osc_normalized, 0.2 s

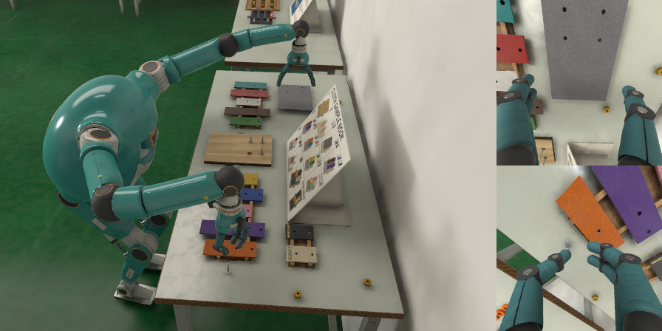R 559 -443 930, 0 0 -100, 51 86 0, 23, tips 0 -21 146, 12 20 147, -12 20 147. L 639 464 951, 0 0 -100, 99 12 0, 126, tips 0 76 146, 12 -74 147, -12 -74 147. Base. Camera 733 -1142 1813, -14 76 -64, 98 19 1

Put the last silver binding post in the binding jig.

[-0.001, -0.135, -0.016, 0.009, 0.001, -0.031, 0.63, 0.000, 0.000, 0.000, 0.000, 0.000, 0.000, 0.000, 0.000, 0.000, 0.000, 0.000, 0.000, 0.000, 0.000, 0.000, -1.00, 0.000, 0.000, 0.000, 0.000, 0.000, 0.000, 0.000, 0.000, 0.000, 0.000, 0.000, 0.000]
